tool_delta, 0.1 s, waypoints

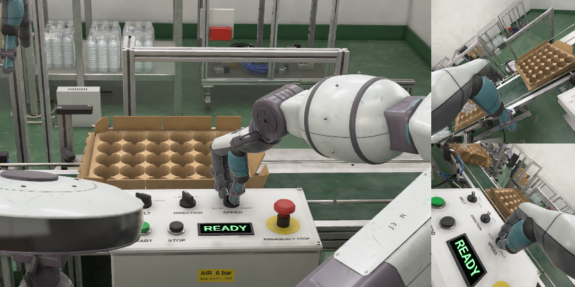R 54 743 1264, 0 100 1, -57 -1 82, 7, tips 22 44 153, 30 71 155, 6 72 155. L -363 463 1288, 0 100 0, 7 0 -100, 119, tips 21 14 152, 30 -130 154, 6 -130 154. Camera 944, 1 45 89, 100 -3 0

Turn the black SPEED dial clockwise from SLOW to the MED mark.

R500499501501499500493t499506499i500497499m500498499 L500500500
